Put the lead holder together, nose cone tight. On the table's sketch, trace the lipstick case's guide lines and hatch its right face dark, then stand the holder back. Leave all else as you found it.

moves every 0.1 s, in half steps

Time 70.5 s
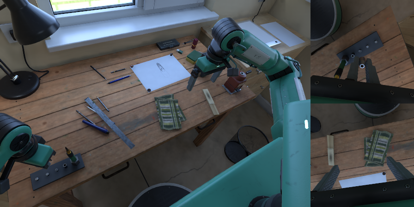C553 R564621366500600500413500451110e647605381 L436647291500600501401500515016e406606204

L505478502500466500500
L505480502500466500500
L505480502500464500500
L504478500500464500500
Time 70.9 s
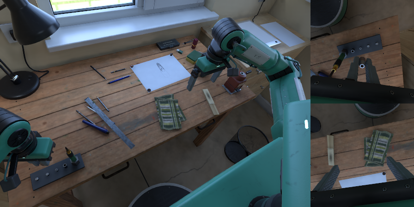C553 R564621366500600500413500451110e647605381 L437643291500600501401500489016e405606205

L504478500500464500500
L505480502500466500500
L505480502500466500500
L505480502500466500500e498490510
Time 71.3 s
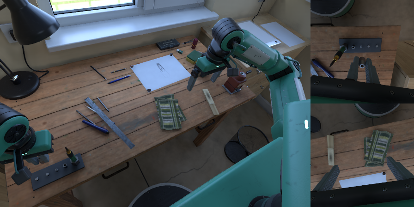C553 R564621366500600500413500451110e647605381 L438639292500600501407500464016e405605207

Re496506502 L508482503500464500500
L511486506502464499500e498494514
Re495508502 L511490506500466500500
L511488506500466500500e496488515
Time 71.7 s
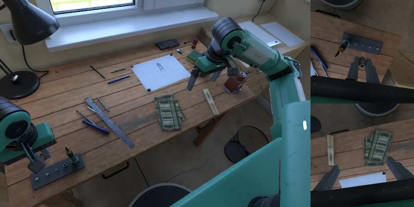C553 R564621366500600501413500451110e647605381 L440637293500600501419500441016e404604210

L511492506500466500500
L512484508502464499500
L513490505500466500500
L511490506500466500500
